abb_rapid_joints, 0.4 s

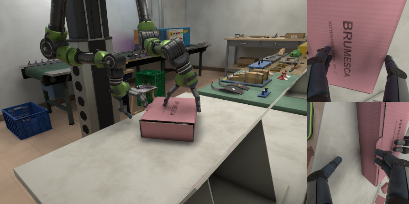R joints -10 -30 117 0 -89 -12, 342 -156 861, 57 24 -78, 73 30 62, 79, tips 0 -48 146, 12 48 147, -12 48 146. L joints -37 21 72 -27 -78 -119, 525 -75 891, -15 -5 -99, 91 37 -16, 126, tips 0 74 146, 12 -71 148, -12 -71 148. Torso joints 734. Base. Camera 924 -817 1213, -56 76 -34, 81 58 -4
T_ROB_R: MoveAbsJ [-10.4,-29.8,117.5,-0.3,-89.3,-11.8], vmax, fine, tool0;
T_ROB_R: g_MoveTo 78.8;
T_ROB_R: Set_thumb [0.0,-48.2,145.8];
T_ROB_R: Set_index [11.5,47.7,146.6];
T_ROB_R: Set_middle [-11.5,47.6,146.4];
T_ROB_L: MoveAbsJ [-36.9,21.4,71.9,-26.9,-78.1,-119.0], vmax, fine, tool0;
T_ROB_L: g_MoveTo 126.1;
T_ROB_L: Set_thumb [0.0,74.4,145.8];
T_ROB_L: Set_index [11.5,-70.9,147.6];
T_ROB_L: Set_middle [-11.5,-70.9,147.6];
Set_torso [733.9];
Set_base [0.0,0.0,0.0];

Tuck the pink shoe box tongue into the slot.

T_ROB_R: MoveAbsJ [-10.5,-29.6,117.4,-0.4,-89.5,-11.8], vmax, fine, tool0;
T_ROB_R: g_MoveTo 76.9;
T_ROB_R: Set_thumb [0.0,-47.9,145.8];
T_ROB_R: Set_index [11.5,45.7,146.6];
T_ROB_R: Set_middle [-11.5,47.0,146.5];
T_ROB_L: MoveAbsJ [-36.1,22.0,71.7,-24.9,-78.8,-120.1], vmax, fine, tool0;
T_ROB_L: g_MoveTo 125.7;
T_ROB_L: Set_thumb [0.0,73.4,146.5];
T_ROB_L: Set_index [11.5,-73.3,147.0];
T_ROB_L: Set_middle [-11.5,-73.3,146.9];
